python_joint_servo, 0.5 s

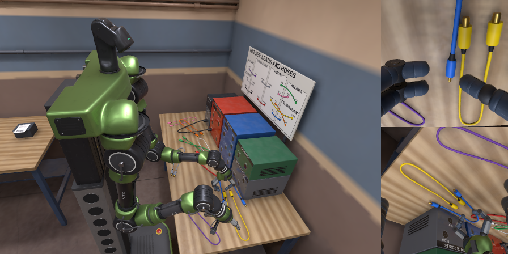R joints 16 -14 138 1 -80 -149, 432 -269 221, 24 30 -92, -78 62 0, 126, tips 0 -75 145, 12 74 147, -12 74 147. L joints -25 9 92 -3 -60 -162, 542 -15 82, -3 -15 -99, 98 -19 0, 30, tips 0 24 129, 12 -23 131, -12 -23 131. Torso joints 677. Base. Camera 156 -733 1061, 19 80 -56, 98 -20 4
right.servo_j([0.271, -0.236, 2.414, 0.018, -1.395, -2.594])
right.gripper.move(0.126)
right.move_thumb(0.000, -0.075, 0.145)
right.move_index(0.012, 0.074, 0.147)
right.move_middle(-0.012, 0.074, 0.147)
left.servo_j([-0.436, 0.154, 1.610, -0.046, -1.050, -2.832])
left.gripper.move(0.030)
left.move_thumb(0.000, 0.024, 0.129)
left.move_index(0.012, -0.023, 0.131)
left.move_middle(-0.012, -0.023, 0.131)
torso.move(0.677)
base.move(0.000, 0.000, 0.000)

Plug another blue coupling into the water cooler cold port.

right.servo_j([0.265, -0.237, 2.416, 0.012, -1.395, -2.590])
right.move_thumb(0.000, -0.075, 0.146)
left.servo_j([-0.433, 0.152, 1.613, -0.042, -1.049, -2.835])
left.gripper.move(0.031)
base.move(0.000, -0.031, 0.000)
